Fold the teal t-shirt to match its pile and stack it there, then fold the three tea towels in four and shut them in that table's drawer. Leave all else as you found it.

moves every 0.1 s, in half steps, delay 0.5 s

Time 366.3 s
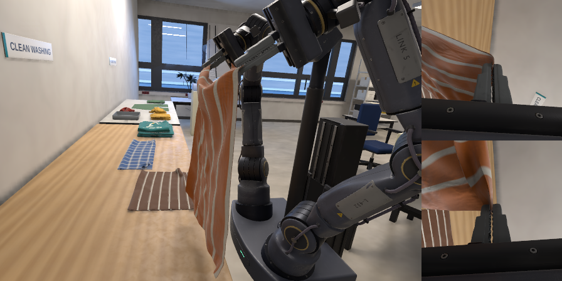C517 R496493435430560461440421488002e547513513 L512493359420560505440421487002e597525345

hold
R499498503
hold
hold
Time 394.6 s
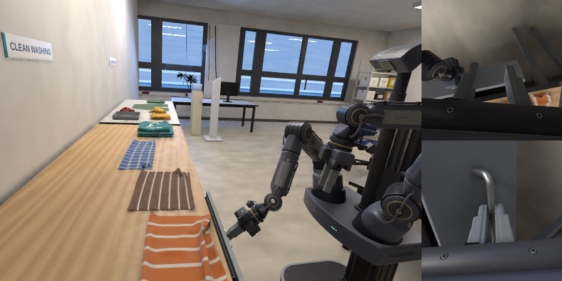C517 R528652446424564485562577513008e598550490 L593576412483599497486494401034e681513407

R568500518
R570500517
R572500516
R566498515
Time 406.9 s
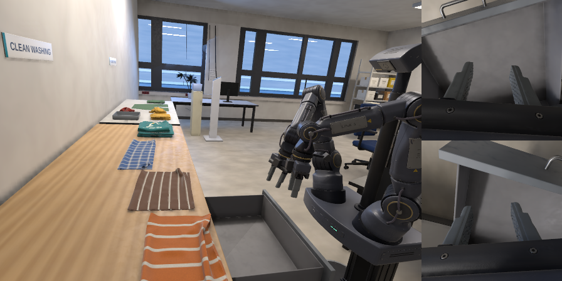C517 R579614496476597500546512412052e632515549 L581598444493600499485498401051e656512429

R468508554496530490500 L483536551502500496500
R466510555495532489500 L481538552
R464512556495532489503 L481540552501500497504
R466512558497532488500 L481540555501500497500
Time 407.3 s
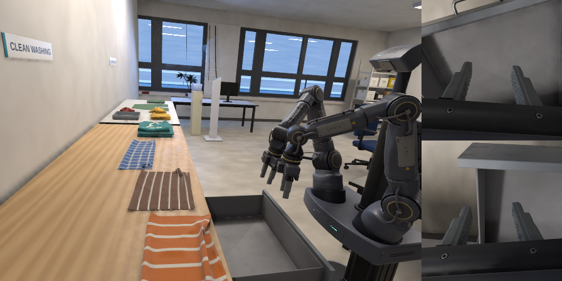C517 R573614504483599502528507404052e631516550 L578604452495600499485498401051e651513436

R469512548498526489500 L483536548
R478510536498520494500 L488526536502500499500
R487506520499512498500 L495516522
hold
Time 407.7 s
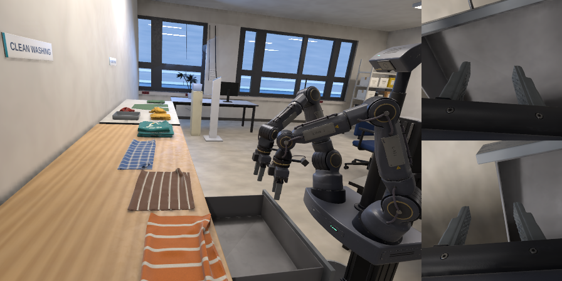C517 R566616515492600502507502400056e627517551 L574612463498600499485499401055e642517444

R500498500 L503500501500502500504
R502498499500500500500
L502498499500500500500
L502498499500500500497
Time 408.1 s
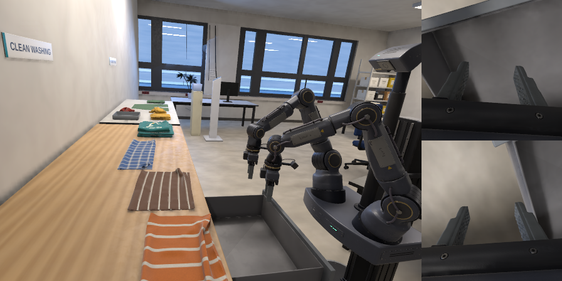C517 R559619526500600500487500401059e621520552 L570619473500600499485499401059e635523451

hold
hold
hold
hold
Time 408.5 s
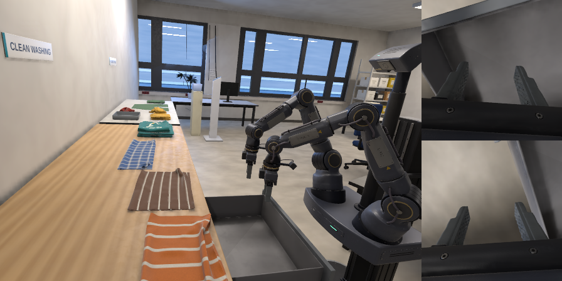C517 R558619527500600500485500401059e621520552 L570620474500600500485500401063e635523452

hold
R502498496
hold
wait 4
R502496499 L502496499
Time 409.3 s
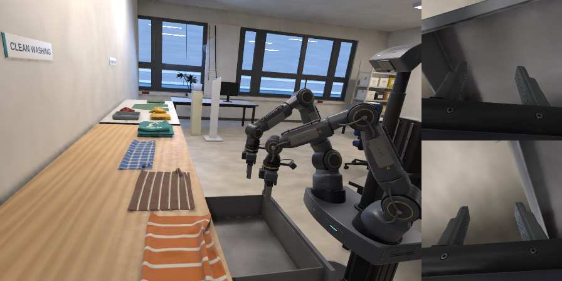C517 R558619527500600500485500401059e621520552 L570620474500600500485500401060e635523452

R502488499e497492502 L502490499e499492503
R502478499e496482500 L502478499e499480503
R502466499e497468499 L502468499e498468501
R502458499e497460499 L502458499e499460498
R502448499e500456500 L502448499e502454499
R502444499e502454499 L502444499e503454498
R502444499e502454499 L502444499e503454498
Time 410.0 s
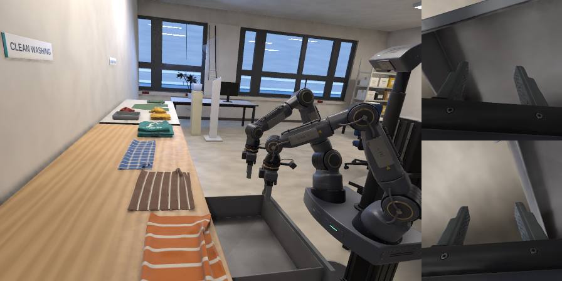C517 R558619526500600500485500401059e621520552 L569619474500600500485500401060e635523452

R502452499e500458500 L502452499e500456500
R502458499e497458499 L502458499e498458501
R502458499e497458499 L502460499e497458499
R503454498e497456499 L503456498e499456498
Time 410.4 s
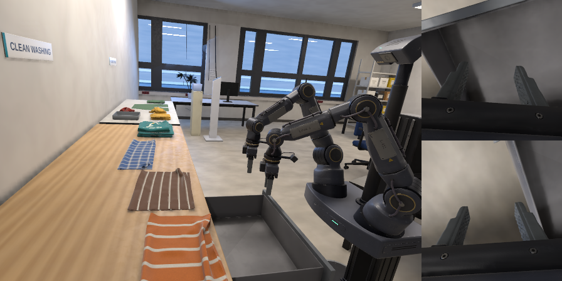C517 R558611526500600500485500401059e621512552 L569611474500600500485500401060e635515452

R503452498e497456499 L503454498e500456500
R502452499e497456499 L502452499e500456500
R502456499e497458499 L502456499e498458501
R502458499e497460499 L502458499e498460501
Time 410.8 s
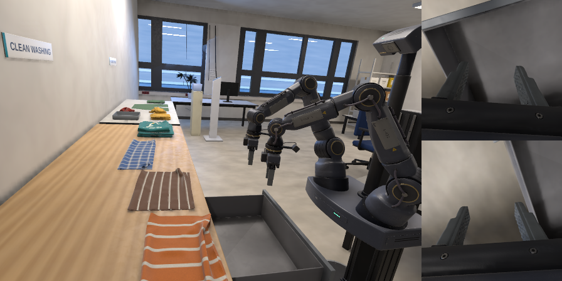C517 R558600526500600500485500401059e622503552 L569601474500600500485500401060e635506452

R503460498e497460499 L502458499e498460501
R502456499e497458499 L502456499e497458499
R502456499e497458499 L503456498e497456499
R502454499e497456499 L503456498e500456500
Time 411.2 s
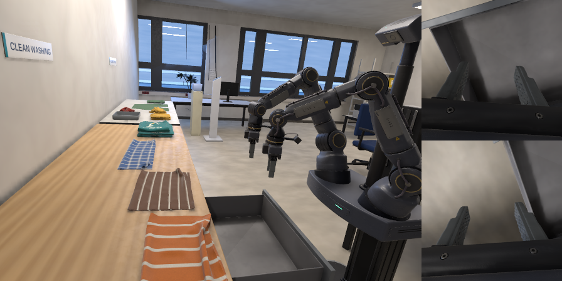C517 R558590526500600500485500401059e622491552 L569590474500600500485500401060e635494452

R503456498e497458499 L502456499e498458501
R503456498e497458499 L502456499e498458501
R502454499e497458499 L502454499e500458500
R502456499e497458499 L503458498e498458501
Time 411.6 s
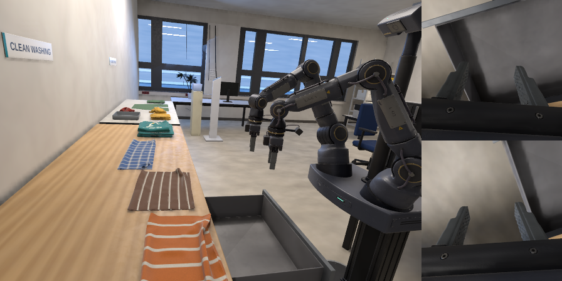C517 R558581526500600500485500401059e622482552 L569582474500600500485500401060e635485452

R502462499e493458497 L502464499e496460500
R504476500e492468498 L503476498e494470502
Re494482499 Le497484502
L503496498
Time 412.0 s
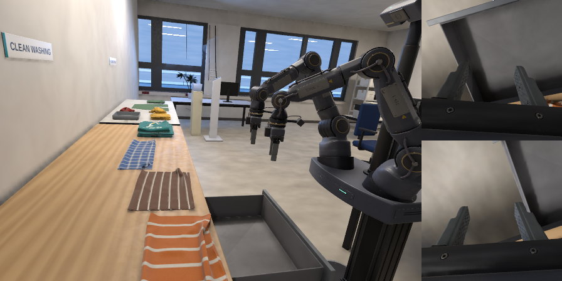C517 R558573526500600500485500401059e622475552 L569574474500600500485500401060e635478452

R502496499
L502496499
hold
hold
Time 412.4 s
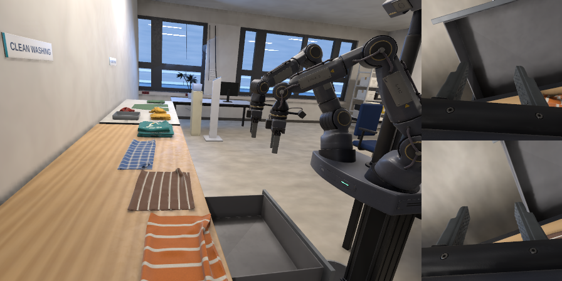C517 R558566526500600500485500401059e621467552 L569567474500600500485500401060e635470452

B503500502
B512501507
B524503515
B535505522
